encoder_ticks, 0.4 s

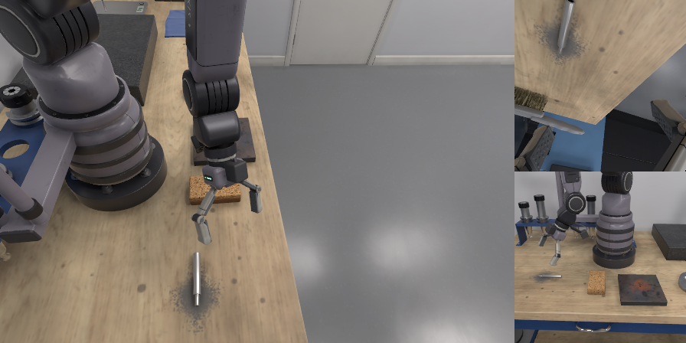R joints 31 40 146 41 -36 -20, 239 -236 1044, 11 -52 -85, 79 57 -25, 92. Camera 222 -444 1430, 14 62 -77, 99 -13 7
2404,2506,3708,2512,1634,1817,92

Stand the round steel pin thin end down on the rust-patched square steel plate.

2399,2591,3712,2506,1503,1355,92
